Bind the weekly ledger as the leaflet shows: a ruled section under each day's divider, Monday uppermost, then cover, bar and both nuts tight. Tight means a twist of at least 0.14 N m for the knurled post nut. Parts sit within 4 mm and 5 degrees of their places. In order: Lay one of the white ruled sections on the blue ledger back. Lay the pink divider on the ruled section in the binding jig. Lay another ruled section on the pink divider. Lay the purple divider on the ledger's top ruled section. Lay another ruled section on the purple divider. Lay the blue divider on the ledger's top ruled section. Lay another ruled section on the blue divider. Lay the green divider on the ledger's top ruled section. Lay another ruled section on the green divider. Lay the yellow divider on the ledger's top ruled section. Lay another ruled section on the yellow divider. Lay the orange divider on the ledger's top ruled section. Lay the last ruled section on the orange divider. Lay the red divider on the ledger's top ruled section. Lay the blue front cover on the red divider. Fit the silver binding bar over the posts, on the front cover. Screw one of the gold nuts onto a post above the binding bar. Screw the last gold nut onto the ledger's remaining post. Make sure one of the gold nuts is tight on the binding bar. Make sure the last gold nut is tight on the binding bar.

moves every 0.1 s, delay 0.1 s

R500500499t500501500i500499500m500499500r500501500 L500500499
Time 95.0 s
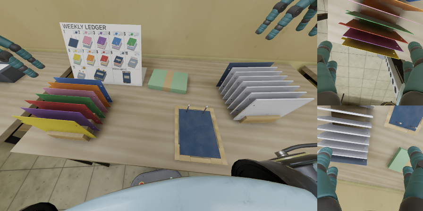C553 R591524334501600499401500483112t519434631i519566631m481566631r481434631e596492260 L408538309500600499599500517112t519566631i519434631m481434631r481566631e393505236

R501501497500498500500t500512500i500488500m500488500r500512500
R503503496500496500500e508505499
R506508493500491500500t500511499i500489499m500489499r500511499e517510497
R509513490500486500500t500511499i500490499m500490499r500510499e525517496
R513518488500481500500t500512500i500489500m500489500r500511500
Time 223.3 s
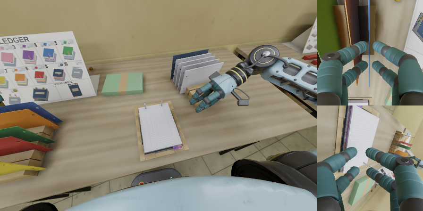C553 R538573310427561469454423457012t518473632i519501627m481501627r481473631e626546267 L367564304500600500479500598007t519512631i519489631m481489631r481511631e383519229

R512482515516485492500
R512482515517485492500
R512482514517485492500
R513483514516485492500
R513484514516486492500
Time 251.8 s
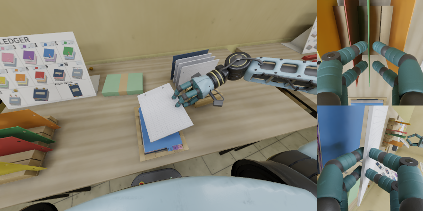C553 R520577311415546474460412475000t518490631i519504626m481498624r481484633e622536275 L372565280501600500480500598007t518511631i519489631m481488631r481512631e384523206

R495524488490508505500
R496521491492507504500
R498515493495505503500
R499509495497503502500
hold
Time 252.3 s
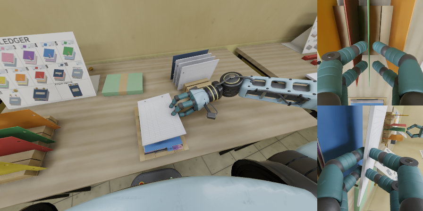C553 R518584308411538477464408487000t518491631i519505626m481498624r481484633e623541274 L372565280501600500480500598007t518511631i519489631m481488631r481512631e384523206

hold
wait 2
R501501499501500502500
R501503499502500503500
R502506499503499506500
R502508499503499508500
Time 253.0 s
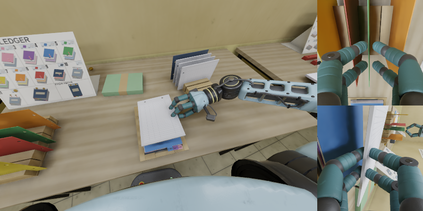C553 R518585308410536478466407487000t518491631i519505626m481498624r481484633e624542274 L372565280501600500480500598007t518511631i519489631m481488631r481512631e384523206

R502508499503499508500
R501507499503499506500
hold
R501502499501500502500
R501500499501500501500
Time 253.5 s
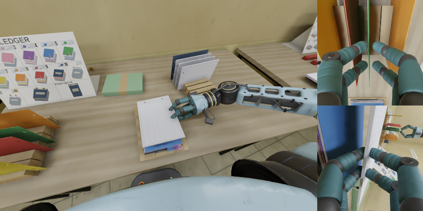C553 R518588308407530478474405483000t518491631i519505626m481498624r481484633e624544274 L372565280501600500480500598007t518511631i519489631m481488631r481512631e384523206

hold
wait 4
R501500499
R501502499500499501500
R501504499
R501506499
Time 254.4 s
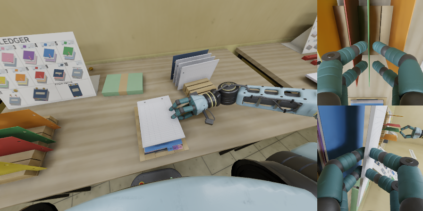C553 R518589308407529478474405482000t518491631i519505626m481498624r481484633e623544275 L372565280501600500480500598007t518511631i519489631m481488631r481512631e384523206

R500505499e497495505
R501505499
hold
hold
hold
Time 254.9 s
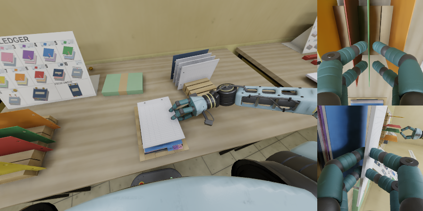C553 R518590308407529477475405482000t518491631i519505626m481498624r481484633e623542276 L372564280501600500480500598007t518511631i519489631m481488631r481512631e384522206

hold
R500500499
R500501499499500499500
R500502500498500499500
R500503500497500498500
R500503500
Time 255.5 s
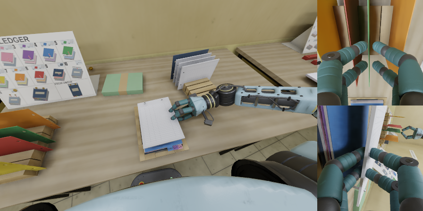C553 R518591308407530477474405484000t518491631i519505627m481498624r481484633e622542277 L372564280501600500480500598007t518511631i519489631m481488631r481512631e384522206

R501502500498500499500
R501501499
hold
hold
hold
Rt500492500i500494500m500504503r500491500
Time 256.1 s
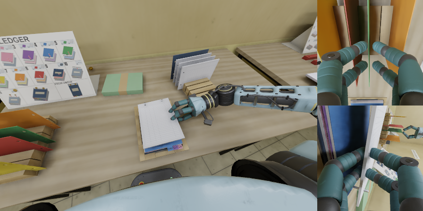C553 R518592308408530476473405486000t518491631i519505627m481498624r481484633e622541278 L372564280501600500480500598007t518511631i519489631m481488631r481512631e384522206

Rt500489499m500506505r500492500
Rt500492496i500494500m500507504r500492499
Rt500492496i500494500m500504503r500492500
Rt500490497i500499500m500500499r500497500
Rt500483500i500501500m500498499r500500501
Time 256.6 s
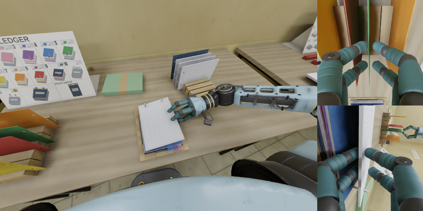C553 R518592308408530476473405486006t518475628i519498627m481504628r481473633e622541278 L372564280501600500480500598007t518511631i519489631m481488631r481512631e384522206

Rt500489503i500503500m500497498r500501500
Rt500498504m500498499r500504500
R500500499t500506503r500505499
Rt500508501r500507498
Rr500508498
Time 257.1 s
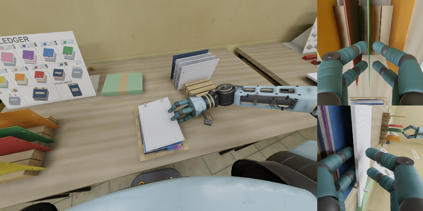C553 R518592308408530476473405486014t518470632i519501627m481502627r481474633e622541278 L372564280501600500480500598007t518511631i519489631m481488631r481512631e384522206

Rr500508498
Rr500506499
Rr500503499
Rr500500501
Rr500497501
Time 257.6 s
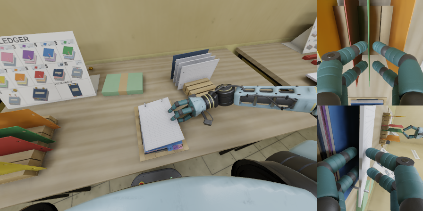C553 R518592308408530476473405486012t518473631i519501627m481502627r481477633e622541278 L372564280501600500480500598007t518511631i519489631m481488631r481512631e384522206

R502499499r500496501
R504499497r500496501
R507499495r500498500
R510499492r500501499
R513499491
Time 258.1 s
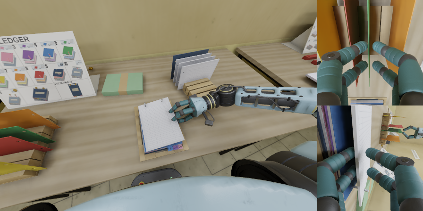C553 R520592307408530476473405486012t518473631i519501627m481502627r481472634e623543275 L372564280501600500480500598007t518511631i519489631m481488631r481512631e384522206

R514500489r500502498
R515499488500500500500
R514499488r500501498
R515499490r500502498
R516499492
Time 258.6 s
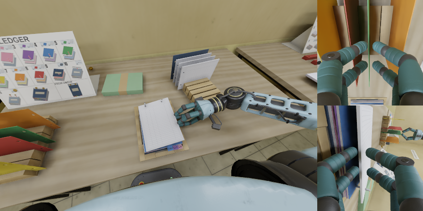C553 R525591303407530477473405486012t518473631i519501627m481502627r481473631e627555263 L372564280501600500480500598007t518511631i519489631m481488631r481512631e384522206

R516498494
R515498497r500500501
R511498498r500499501
hold
Rr500499500
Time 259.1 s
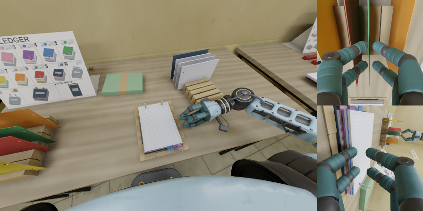C553 R530591302408530477473405486012t518473631i519501627m481502627r481474631e627564255 L372564281501600500480500598007t518511631i519489631m481488631r481512631e384523207

hold
hold
R502492499
R503484500
R507471502501499499500
R509463504503498498500
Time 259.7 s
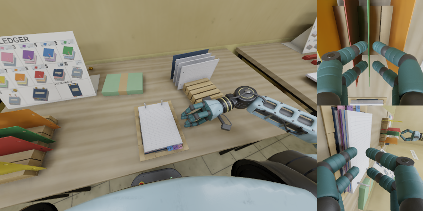C553 R531587302408530476472405486012t518473631i519501627m481502627r481473631e627564254 L372564281501600500480500598007t518511631i519489631m481488631r481512631e384523207

R512462508507495496500
R512467511510492495500
R513474515513489493500
R512479517515488492500
R512481517516487491500
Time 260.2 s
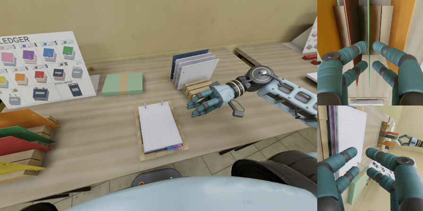C553 R536575307413541471467410470012t518473631i519501627m481502627r481473631e628558260 L372564281501600500480500598007t518511631i519489631m481488631r481512631e384523207

R512482517517487491500
R512483516517487491500
R512484517517487491500
R512485517517486491500
R512485517517486491500
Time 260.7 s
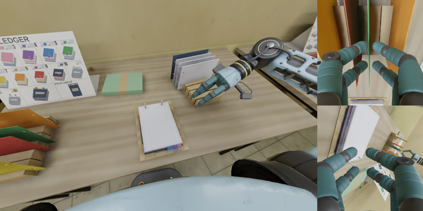C553 R541568314425558468465425445012t518473631i519501627m481502627r481473631e626543269 L372564280501600500480500598007t518511631i519489631m481488631r481512631e384522206

R512485516517487490500
R512484516517487490500
R512484516517487490500
R511484516517487490500
R511484516517487490500
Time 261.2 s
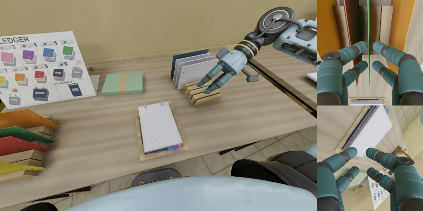C553 R546563321440575471468445423012t518473631i519501627m481502627r481473631e622532274 L372564280501600500480500598007t518511631i519489631m481488631r481512631e384522206

R511484516517487491500
R511485517517486491500
R510487519517486491500
R509492522517486490500
R508496525517487490500
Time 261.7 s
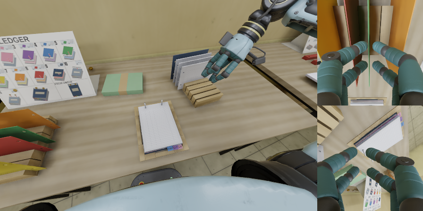C553 R550557329455587480479468408012t518473631i519501627m481502627r481473631e617523277 L372564280501600500480500598007t518511631i519489631m481488631r481512631e384522206

R507499528518487490500
R506501530518487490500
R505502531518487490500
R505503532517487490500e488491512
R506502531517487490500
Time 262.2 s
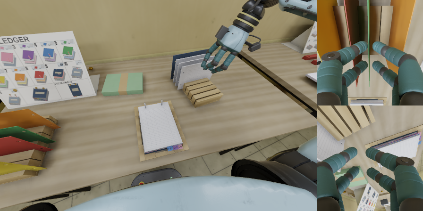C553 R553558341470595494494492401012t518473631i519501627m481502627r481473631e611517281 L372564280501600500480500598007t518511631i519489631m481488631r481512631e384522206

R507503531517487491500
R507502531518487491500
R506502531518487491500
R506502532518487490500
R506503532518487490500
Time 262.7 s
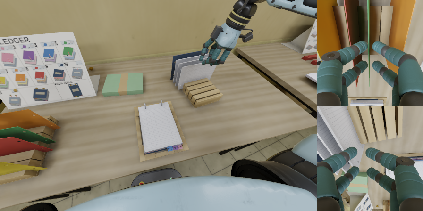C553 R555559354482598512513515402012t518473631i519501627m481502627r481473631e608516284 L372565280501600500480500598007t518511631i519489631m481488631r481512631e384523206

R506505530517488491500
R505507528516489492500
R504512521513491494500
R503516515509493495500
R501518508
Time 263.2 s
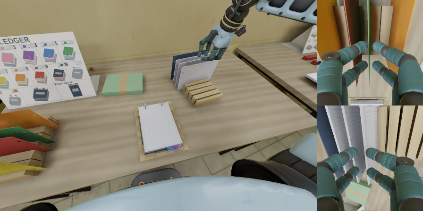C553 R557562365490595529529530409012t518473631i519501627m481502627r481473631e606515286 L372565280501600500480500598007t518511631i519489631m481488631r481512631e384523206

R501515504503498499500
R500510501
hold
hold
hold
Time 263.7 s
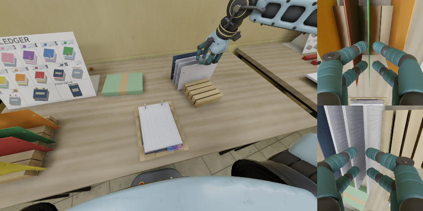C553 R557566366490595531531532411012t518473631i519501627m481502627r481473631e607516286 L372565280501600500480500598007t518511631i519489631m481488631r481512631e384523206

hold
L500501499
L501503498
L501507498
L501510497
L500513497
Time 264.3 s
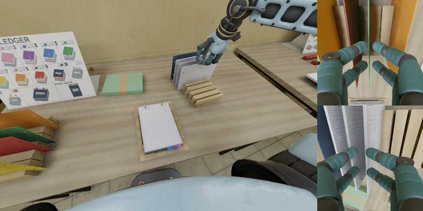C553 R557566366490595531531532411012t518473631i519501627m481502627r481473631e607516286 L372567280501600500480500598007t518511631i519489631m481488631r481512631e385523206

L500515498
L500514498
L501511499
L501507499
hold
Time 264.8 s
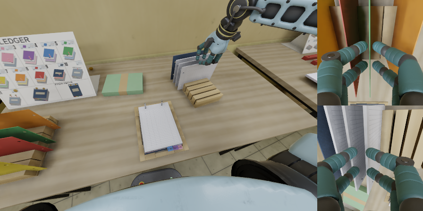C553 R557566366490595531531532411012t518473631i519501627m481502627r481473631e607516286 L372572280501600500480500598007t518511631i519489631m481488631r481512631e385523205

hold
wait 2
Lt500495500i500505500m500505500r500496500
hold
Lt500495500i500505500m500505500r500496500
Lt500498500i500502500m500505500r500496500
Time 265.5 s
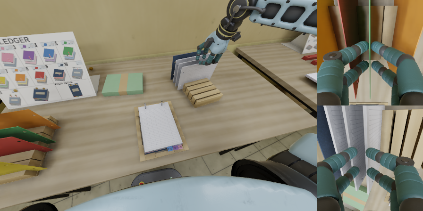C553 R557566366490595531531532411012t518473631i519501627m481502627r481473631e607516286 L372572280501600500480500598000t518508631i519492631m481492631r481509631e385523205

Lt500498499i500502499m500502499r500499500
Lt500489495i500516492m500514493r500486493
Lt500481489i500528482m500527483r500474483
Lt500476485i500535475m500534475r500467476
Li500534475
Lt500478486m500532476
L501498499
L501496499
L501492499
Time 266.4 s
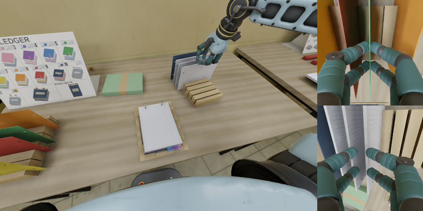C553 R557566366490595531531532411012t518473631i519501627m481502627r481473631e607516286 L372572280501600500480500598000t518505630i519494631m481495630r481506630e385523205

L501483499
L501474499
L504465500
L509460502e504486507
L521460505e509477508
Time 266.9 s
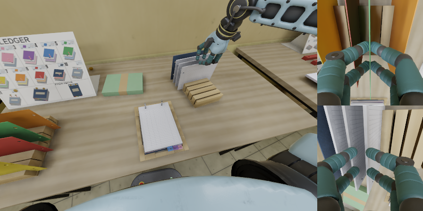C553 R557566366490595531531532411012t518473631i519501627m481502627r481473631e607516286 L373562280501600500480500598000t518505630i519494631m481495630r481506630e385522206

L534462508
L547465510
L556467510
L561470510
L563473511500499499500
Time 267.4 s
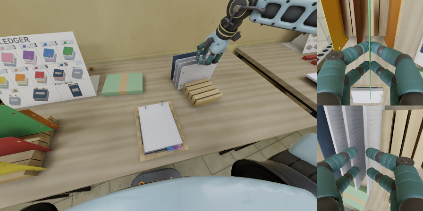C553 R557566366490595531531532411012t518473631i519501627m481502627r481473631e606516286 L390548284500600500480500598000t518505630i519494631m481495630r481506630e390511210

L565477512
L566482514499498497500
L567487515499497496500
L567492515498496495500e516478527
L564496514497495493500e508488530
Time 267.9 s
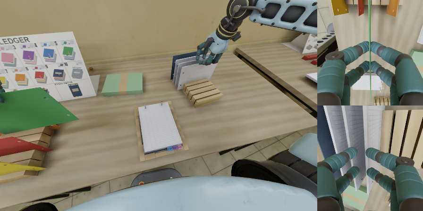C553 R557566366490595531531532411012t518473631i519501627m481502627r481473631e606516286 L416541290501600498477502597000t518505630i519494631m481495630r481506630e398499217

L557500511496494492500e500496532
L545504508495492489500e495503529
L535507506493489487500
L526509504492487486500
L522510503491487485500
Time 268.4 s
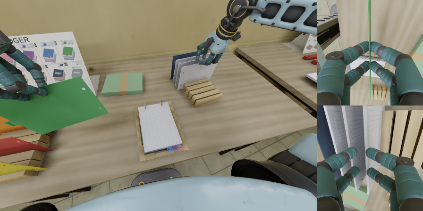C553 R557566366490595531531532411012t518473631i519501627m481502627r481473631e606516286 L434542293515598491467514593000t518505630i519494631m481495630r481506630e398498228

L521510503491486485500
L520510503491486485500
L520510503491486485500
L519510502491486485500
L519511502491487485500
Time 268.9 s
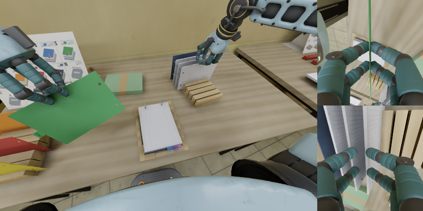C553 R557566366490595531531532411012t518473631i519501627m481502627r481473631e606516286 L443546294536592483455533583000t518505630i519494631m481495630r481506630e397499232

L519511502491487485500
L519511502491487485500
L519510502491486485500
L519510501491486485500
L519510501491486485500
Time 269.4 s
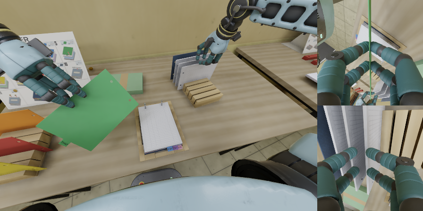C553 R557566366490595531531532411012t518473631i519501627m481502627r481473631e606516286 L451550295556580481450552569000t518505630i519494631m481495630r481506630e394503235

L519511501491486485500
L519511501491486485500
L519511502491486485500
L519511502491487486500
L519511501490487486500
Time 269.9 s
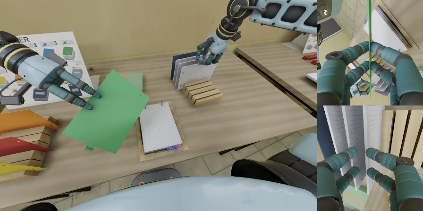C553 R557566366490595531531532411012t518473631i519501627m481502627r481473631e606516286 L460554296574565483451570552000t518505630i519494631m481495630r481506630e390507236

L520511501490487486500
L520513500491486485500
L520515501491486486500
L520519501491485486500
L520521502490485487500
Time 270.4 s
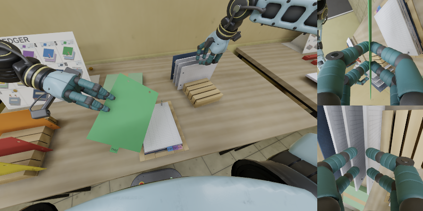C553 R557566366490595531531532411012t518473631i519501627m481502627r481473631e606516286 L468559297588547491458584533000t518505630i519494631m481495630r481506630e387513237

L520523501490485487500
L520523501490485487500
L520524500491485487500
L520524500491485487500
L520523501491485487500t500479487i500534474m500532475
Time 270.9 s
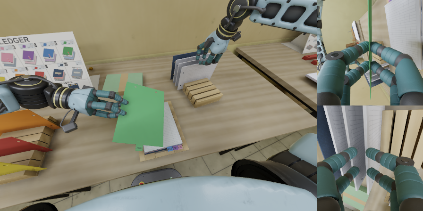C553 R557566366490595531531532411012t518473631i519501627m481502627r481473631e606516286 L477568298595530504469594513000t518505630i519494631m481495630r481506630e383522240

L521523501491486487500
L520524501491486487500
L519525500491487488500e494535514
L514527500493489488500e496533514
L510528499495491489500
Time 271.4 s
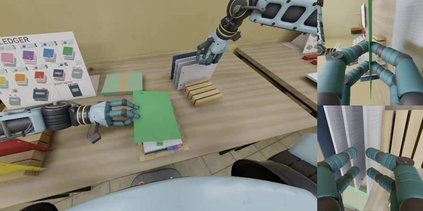C553 R557566366490595531531532411012t518473631i519501627m481502627r481473631e606516286 L485577300597515518486599497000t518505630i519494631m481495630r481506630e380535245

L506526498498494491500e501522515
L503520498499497493500
L501512498
hold
L500502499
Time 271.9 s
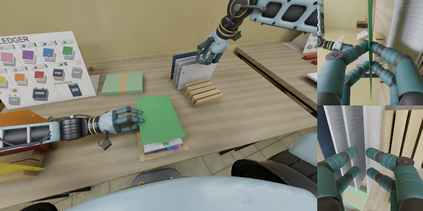C553 R557566366490595531531532411012t518473631i519501627m481502627r481473631e606516286 L486584299597506523495600494000t518505630i519494631m481495630r481506630e380541250

hold
hold
hold
Le503492506
Re501502502 Le507482512
Le512473518
